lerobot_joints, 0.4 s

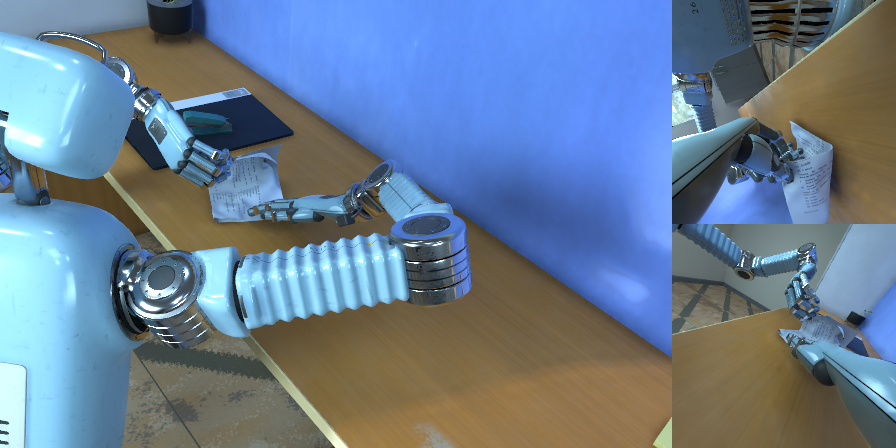R joints -48 106 58 105 147 -51 -55, 488 -284 -7, -23 7 -97, 57 82 -8, 54, tips 57 140 60, 29 204 87, 5 218 92, -20 206 87, -44 176 76. L joints 86 37 -32 86 109 -79 -131, 602 -110 78, 58 -72 -39, 81 46 35, 0, tips 15 -78 127, 25 -90 128, 7 -91 128, -11 -90 122, -28 -93 106. Torso joints 125. Camera -467 -413 750, 81 5 -58, 13 -99 9
{"right_j1.pos": -48.4, "right_j2.pos": 106.0, "right_j3.pos": 57.6, "right_j4.pos": 104.9, "right_j5.pos": 147.0, "right_j6.pos": -51.0, "right_j7.pos": -54.8, "right_grip.pos": 50, "right_thumb_x.pos": 56.6, "right_thumb_y.pos": 140.4, "right_thumb_z.pos": 60.5, "right_index_x.pos": 29.4, "right_index_y.pos": 204.4, "right_index_z.pos": 86.7, "right_middle_x.pos": 4.6, "right_middle_y.pos": 217.6, "right_middle_z.pos": 91.9, "right_ring_x.pos": -20.2, "right_ring_y.pos": 206.4, "right_ring_z.pos": 87.2, "right_little_x.pos": -44.1, "right_little_y.pos": 175.5, "right_little_z.pos": 76.0, "left_j1.pos": 85.6, "left_j2.pos": 37.1, "left_j3.pos": -31.5, "left_j4.pos": 85.8, "left_j5.pos": 109.1, "left_j6.pos": -78.7, "left_j7.pos": -131.3, "left_grip.pos": 0, "left_thumb_x.pos": 15.4, "left_thumb_y.pos": -78.3, "left_thumb_z.pos": 126.6, "left_index_x.pos": 24.9, "left_index_y.pos": -90.2, "left_index_z.pos": 127.8, "left_middle_x.pos": 7.1, "left_middle_y.pos": -90.9, "left_middle_z.pos": 127.9, "left_ring_x.pos": -11.5, "left_ring_y.pos": -90.3, "left_ring_z.pos": 122.1, "left_little_x.pos": -27.9, "left_little_y.pos": -93.0, "left_little_z.pos": 106.4, "t1.pos": 124.6}

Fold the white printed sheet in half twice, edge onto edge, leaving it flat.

{"right_j1.pos": -48.7, "right_j2.pos": 107.2, "right_j3.pos": 57.7, "right_j4.pos": 104.5, "right_j5.pos": 144.9, "right_j6.pos": -51.8, "right_j7.pos": -51.9, "right_grip.pos": 49, "right_thumb_x.pos": 57.0, "right_thumb_y.pos": 140.6, "right_thumb_z.pos": 59.7, "right_index_x.pos": 29.3, "right_index_y.pos": 203.6, "right_index_z.pos": 87.3, "right_middle_x.pos": 1.3, "right_middle_y.pos": 215.1, "right_middle_z.pos": 95.9, "right_ring_x.pos": -20.2, "right_ring_y.pos": 201.7, "right_ring_z.pos": 95.0, "right_little_x.pos": -44.8, "right_little_y.pos": 175.6, "right_little_z.pos": 76.9, "left_j1.pos": 87.2, "left_j2.pos": 37.0, "left_j3.pos": -35.2, "left_j4.pos": 92.2, "left_j5.pos": 104.9, "left_j6.pos": -81.2, "left_j7.pos": -134.4, "left_grip.pos": 0, "left_thumb_x.pos": 16.8, "left_thumb_y.pos": -89.5, "left_thumb_z.pos": 122.6, "left_index_x.pos": 22.8, "left_index_y.pos": -83.1, "left_index_z.pos": 125.5, "left_middle_x.pos": 6.4, "left_middle_y.pos": -86.2, "left_middle_z.pos": 126.2, "left_ring_x.pos": -11.5, "left_ring_y.pos": -90.2, "left_ring_z.pos": 122.1, "left_little_x.pos": -27.5, "left_little_y.pos": -92.3, "left_little_z.pos": 106.3, "t1.pos": 124.7}
